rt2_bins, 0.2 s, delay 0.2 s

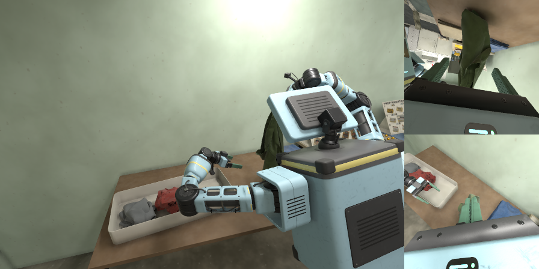R 472 -51 597, 66 36 -66, 65 -72 26, 2. L 463 222 292, 6 -89 -46, 100 6 0, 100. Base. Camera -428 635 906, 89 -23 -40, -29 -95 -9

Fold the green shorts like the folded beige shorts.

0 128 128 128 128 128 128 255 128 128 128 128 128 128 23 128 128 128
